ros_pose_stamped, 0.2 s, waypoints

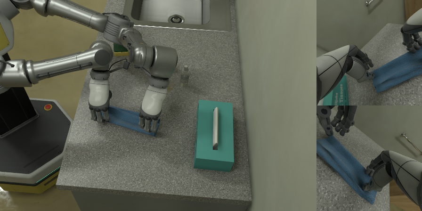R 621 220 18, 0 0 -100, 69 -72 0, 30, tips 13 15 136, 25 61 135, 7 61 135, -11 62 132. L 763 301 60, 0 0 -100, -55 84 0, 16, tips 16 -34 134, 25 -67 135, 6 -67 135, -11 -67 131. Camera 1247 -91 1003, -44 40 -81, 65 76 2
right_pose: {position: {x: 0.6207, y: 0.2202, z: 0.0183}, orientation: {x: 0.928, y: 0.373, z: 0.001, w: 0.001}}
right_gripper: {position: 0.0296}
right_thumb: {thumb_x: 0.0125, thumb_y: 0.0148, thumb_z: 0.1358}
right_index: {index_x: 0.0247, index_y: 0.0605, index_z: 0.1350}
right_middle: {middle_x: 0.0066, middle_y: 0.0608, middle_z: 0.1347}
right_ring: {ring_x: -0.0114, ring_y: 0.0622, ring_z: 0.1316}
left_pose: {position: {x: 0.7634, y: 0.3014, z: 0.0596}, orientation: {x: -0.285, y: 0.958, z: -0.001, w: 0.002}}
left_gripper: {position: 0.0162}
left_thumb: {thumb_x: 0.0158, thumb_y: -0.0342, thumb_z: 0.1345}
left_index: {index_x: 0.0252, index_y: -0.0667, index_z: 0.1353}
left_middle: {middle_x: 0.0062, middle_y: -0.0667, middle_z: 0.1353}
left_ring: {ring_x: -0.0113, ring_y: -0.0671, ring_z: 0.1311}

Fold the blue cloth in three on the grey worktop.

right_pose: {position: {x: 0.6203, y: 0.2201, z: 0.0129}, orientation: {x: 0.927, y: 0.374, z: -0.003, w: 0.005}}
right_gripper: {position: 0.0514}
right_thumb: {thumb_x: 0.0092, thumb_y: -0.0072, thumb_z: 0.1339}
right_index: {index_x: 0.0248, index_y: 0.0607, index_z: 0.1353}
right_middle: {middle_x: 0.0067, middle_y: 0.0613, middle_z: 0.1354}
left_pose: {position: {x: 0.7635, y: 0.3015, z: 0.0595}, orientation: {x: -0.285, y: 0.959, z: -0.001, w: 0.001}}
left_thumb: {thumb_x: 0.0159, thumb_y: -0.0336, thumb_z: 0.1347}
left_index: {index_x: 0.0254, index_y: -0.0673, index_z: 0.1356}
left_middle: {middle_x: 0.0060, middle_y: -0.0668, middle_z: 0.1354}
left_ring: {ring_x: -0.0113, ring_y: -0.0668, ring_z: 0.1314}
